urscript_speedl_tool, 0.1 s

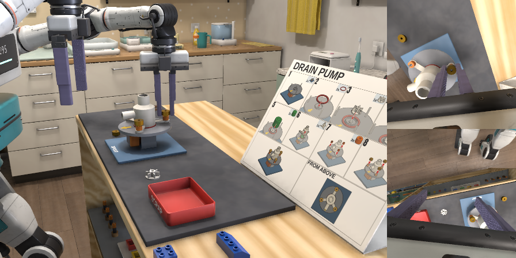R -267 198 855, 0 100 0, -4 0 100, 128. L -80 303 1060, 0 100 0, 99 0 12, 24. Camera 416, 0 32 95, 100 0 0

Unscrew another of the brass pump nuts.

speedl(in_tool([0.000, 0.000, 0.000, 0.00, 0.00, 0.00]), a=5) # right
rq_move(0) # right
speedl(in_tool([0.000, 0.000, 0.000, 0.00, 0.00, -1.39]), a=5) # left
rq_move(254) # left
